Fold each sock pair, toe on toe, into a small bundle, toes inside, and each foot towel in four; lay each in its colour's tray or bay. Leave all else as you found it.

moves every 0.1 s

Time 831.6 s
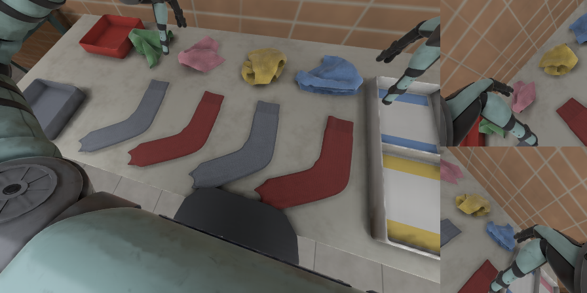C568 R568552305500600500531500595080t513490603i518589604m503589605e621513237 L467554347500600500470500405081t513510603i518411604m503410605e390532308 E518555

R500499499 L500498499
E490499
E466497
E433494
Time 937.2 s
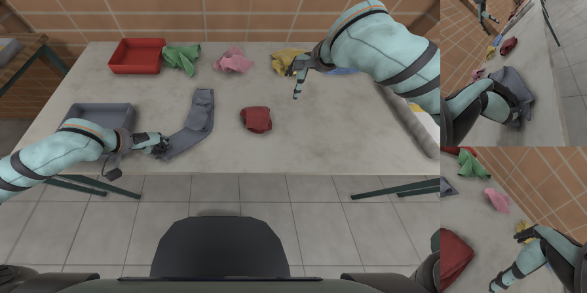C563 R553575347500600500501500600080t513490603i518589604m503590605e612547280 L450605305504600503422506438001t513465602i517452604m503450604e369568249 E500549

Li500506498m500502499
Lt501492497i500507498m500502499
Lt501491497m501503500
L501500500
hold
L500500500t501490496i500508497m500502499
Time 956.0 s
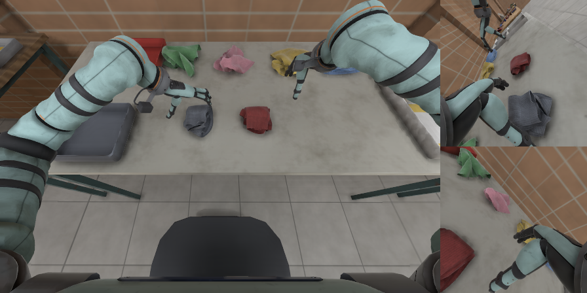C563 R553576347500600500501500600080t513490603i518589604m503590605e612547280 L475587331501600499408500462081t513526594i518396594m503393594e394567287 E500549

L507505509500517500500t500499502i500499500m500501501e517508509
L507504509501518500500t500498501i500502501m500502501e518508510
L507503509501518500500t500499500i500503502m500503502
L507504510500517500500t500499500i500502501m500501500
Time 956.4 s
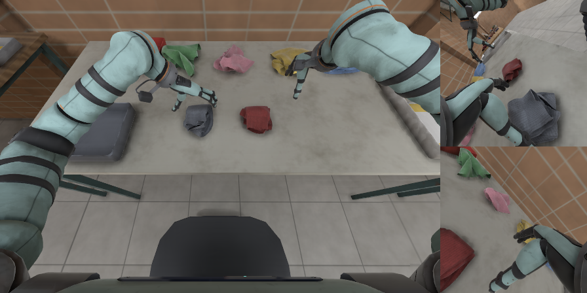C563 R553575347500600500501500600080t513490603i518589604m503590605e612547280 L478589336500600499401500489081t513525594i518397595m503395595e401569291 E500549

L505503508500513500500t500496502i500503502m500501500
L502501503501506500500t500491505i500506503m500503501
Lt500490506i500508504m500504502
Lt500491505
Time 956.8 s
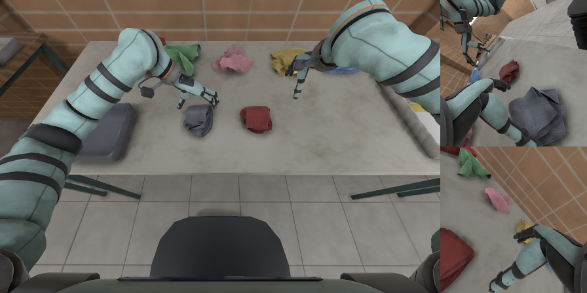C563 R553575346500600500501500600080t513490603i518589604m503590605e612547280 L479590338500600500400500497081t513516600i518404599m503398597e404569293 E500549

Lt500505498i500496499m500501502
L500505499t500505497i500498499m500499500
L500517500t500508496i500495498m500499501
L500525501
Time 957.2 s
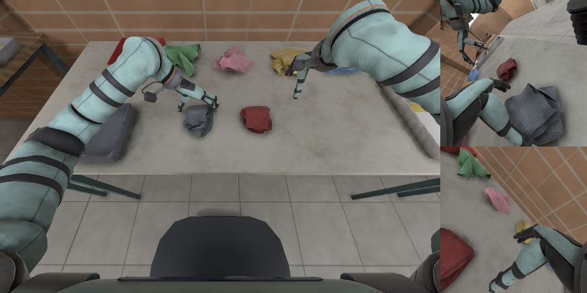C563 R553575347500600500501500600080t513490603i518589604m503590605e612547280 L479594338500600500400500497081t513520598i518401598m503398597e405571292 E500549

L500526501
L501522500
L500514499
L500509498
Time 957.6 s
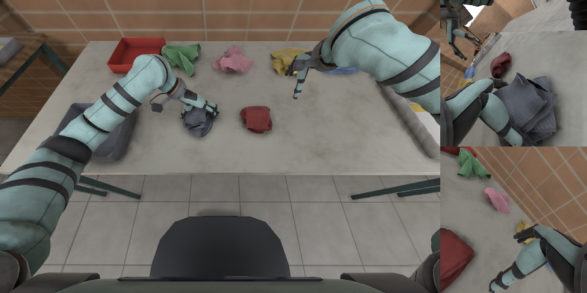C563 R553575346500600500501500600080t513490603i518589604m503590605e612547280 L479605338500600500400500497081t513522597i518399597m503398598e406577290 E500549

L500507498
L499505499
hold
L500498499t500495503i500506504m500506504
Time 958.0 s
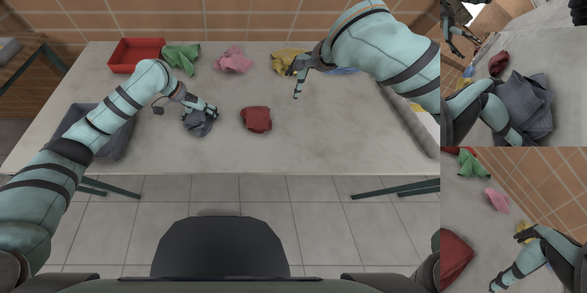C563 R553575347500600500501500600080t513490603i518589604m503590605e612547280 L479607338501600500400501497081t513522597i518399597m503398598e406578289 E500549

L500497499
L500496499t500490506i500507504m500510506
L499497499t500491505i500507504m500507504
L498498499i500506503m500507503
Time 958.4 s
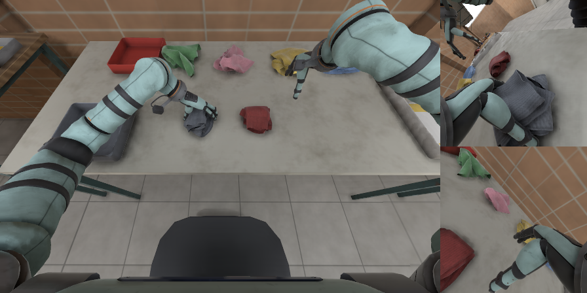C563 R553575347500600500501500600080t513490603i518589604m503590605e612547280 L479606338501600500400501497081t513514602i518406602m503404603e406578290 E500549

Lt500498500i500508503m500509502
Lt500494501i500510503m500511502
Lt500490502i500511503m500511502
Lt500489502i500510503m500510502
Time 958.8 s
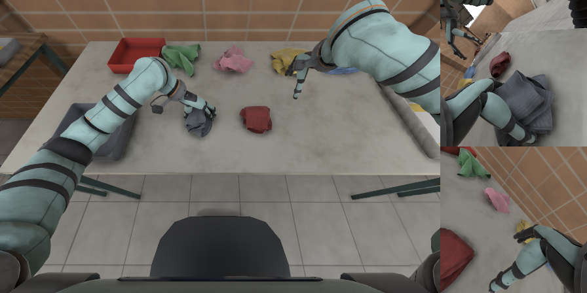C563 R553575347500600500501500600080t513490603i518589604m503590605e612547280 L479605338501600500400501497079t513506604i517418606m503412605e406578290 E500549

L499500499t500491502m500508501
Li500506501
Lt500490503i500511500m500509500
hold
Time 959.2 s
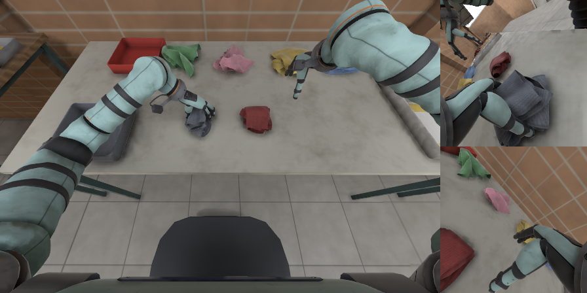C563 R553575347500600500501500600080t513490603i518589604m503590605e612547280 L479605338501600500400501497065t513499606i517424607m504421605e406578290 E500549

Lm500506500
Lt500493501m500503500
Li500505500m500503500
Lt501494500i500505499
hold
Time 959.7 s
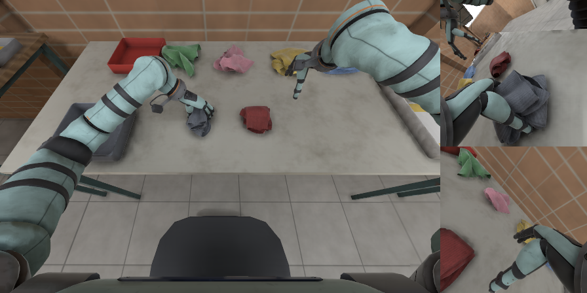C563 R553575347500600500501500600080t513490603i518589604m503590605e612547280 L479605339501600500400501497057t512496607i517428606m504425605e406577290 E500549

Lt501494500i500505500m500502500
Lt501491499i500504499m500503499
Li500504499m500504499
Li500505499
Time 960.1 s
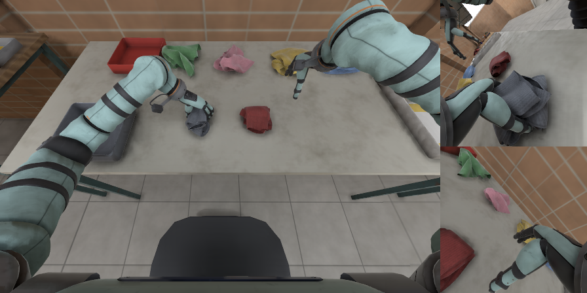C563 R553575347500600500501500600080t513490603i518589604m503590605e612547280 L479605339500600500400500497053t513495606i517432605m504428605e406577290 E500549

Lt501489499i500504500m500504500
Lt501489499i500504500m500504500
Lt501488499i500505500m500505500
Lt500488498i500507499m500506500
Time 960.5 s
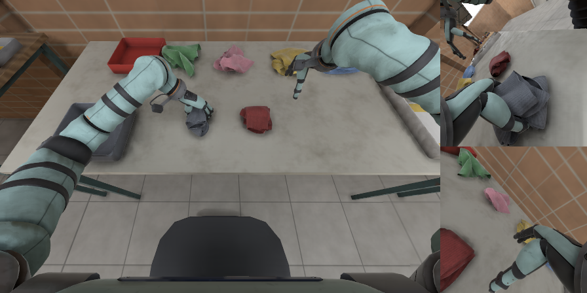C563 R553575347500600500501500600080t513490603i518589604m503590605e612547280 L479605339500600500400500497042t513489605i517437605m504433605e406577290 E500549

Lt500487498i500509499m500508500
Lt500487498i500508499m500507500
Lt500492499m500506500
Lt500496500m500504500
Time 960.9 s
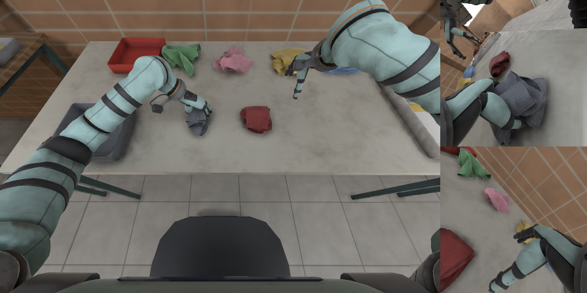C563 R553575347500600500501500600080t513490603i518589604m503590605e612547280 L479605338500600500400500497027t513481604i517444604m504440605e406577290 E500549

Lt500499500i500501500
L500496499m500502500
L499490499t500500501
L499486499
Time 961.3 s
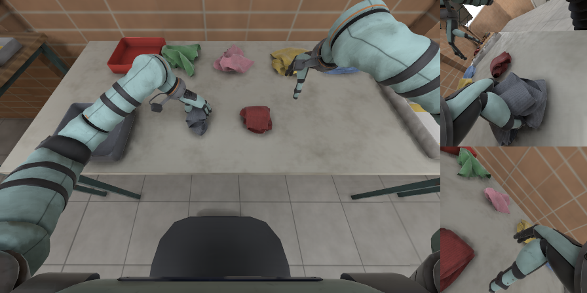C563 R553575347500600500501500600080t513490603i518589604m503590605e612547280 L479604338500600500400500497025t513481604i517445604m504443605e405576290 E500549

L500485499500500500500i500500501
L500485498t500499500i500501501m500502501
L499486498m500502500
L500490499i500502500
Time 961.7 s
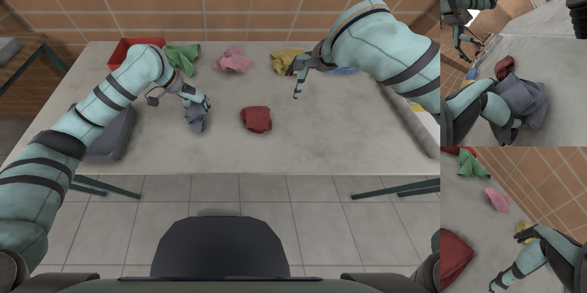C563 R553575347500600500501500600080t513490603i518589604m503590605e612547280 L479598338500600500400500497025t513482605i517445605m504444606e405573292 E500549

Lt500498500i500502500m500502500
hold
hold
Li500502500m500502500
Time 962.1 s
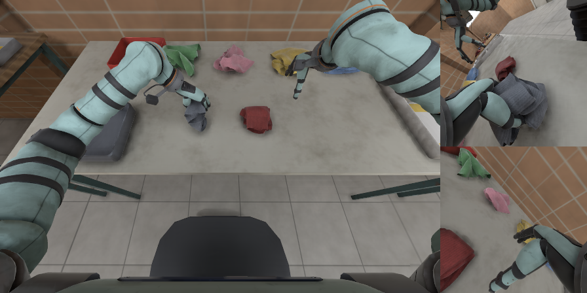C563 R553575347500600500501500600080t513490603i518589604m503590605e612547280 L479597338500600500400500497024t513482605i517446606m504445606e405572292 E500549

Lt500498499
Lm500502499
Li500502499m500502499
Lt500498500
hold
L499497498
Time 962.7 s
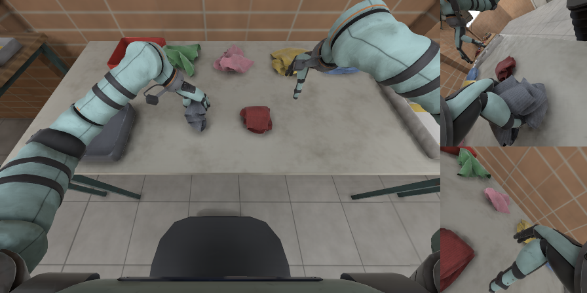C563 R553575347500600500501500600080t513490603i518589604m503590605e612547280 L479597338500600500400500497022t513481605i517447605m504446605e405572292 E500549

L496489498
L492480497
L490476496e495490501
L490475496
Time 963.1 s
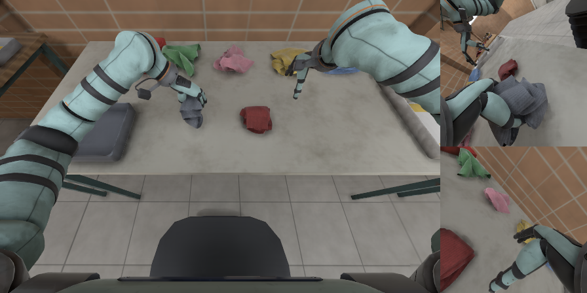C563 R553575347500600500501500600080t513490603i518589604m503590605e612547280 L476590337500600500400500497022t513481605i517447605m504446605e402569292 E500549

L490476495
L489478495
L479485495500499500500
L466494495500496500500
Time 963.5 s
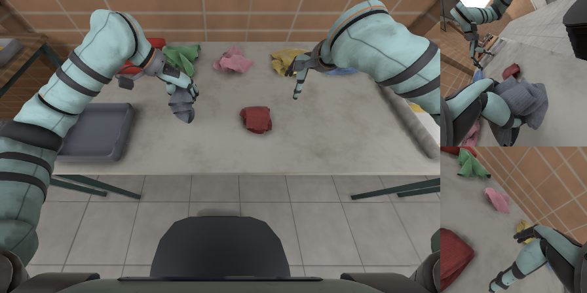C563 R553576347500600500501500600080t513490603i518589604m503590605e612547280 L470582336500600500400500496022t513481605i517447605m504446605e397564291 E500549

L460498494500495500500
L460499493499496500500
L462499493499496500500
L463500493500496500500
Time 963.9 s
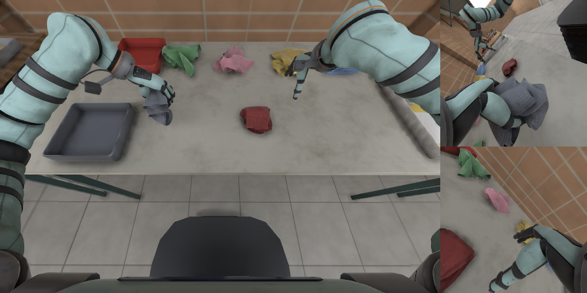C563 R553575347500600500501500600080t513490603i518589604m503590605e613547280 L452582333501600500401501489022t513481605i517447605m504446605e385562281 E500549

L463500494500496501500e482499479
L462499495500495501500e484498480
L462498494499495500500
L461498494499496500500
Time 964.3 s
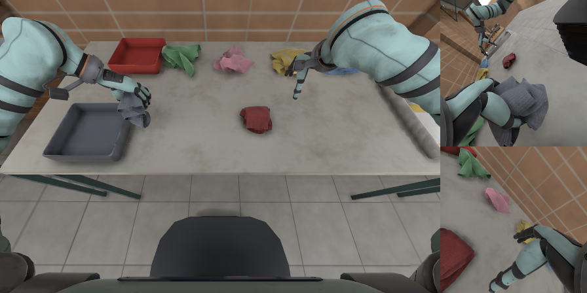C563 R553575347500600500501500600080t513490603i518589604m503590605e613547280 L435582331501600500402501482021t513481605i517447605m504446605e376560271 E500549

L461498494500496501500
L463498494500496501500
L464498494500495501500
L464498494500495501500
